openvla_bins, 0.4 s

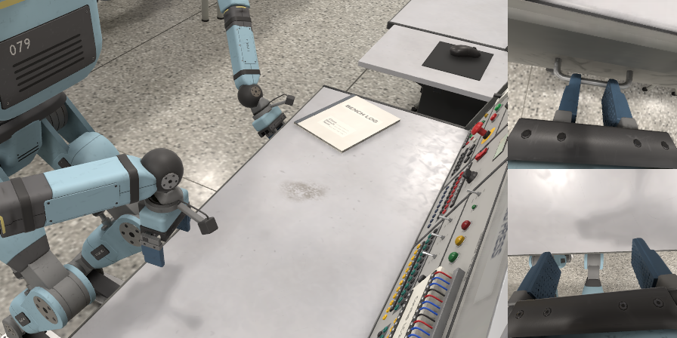R -166 139 1052, -3 79 61, -38 56 -74, 92. L 92 -87 1675, 59 79 16, -50 51 -70, 30. Camera 1021, 3 -79 -61

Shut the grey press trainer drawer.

128 128 128 128 128 128 250 86 101 138 128 128 128 207
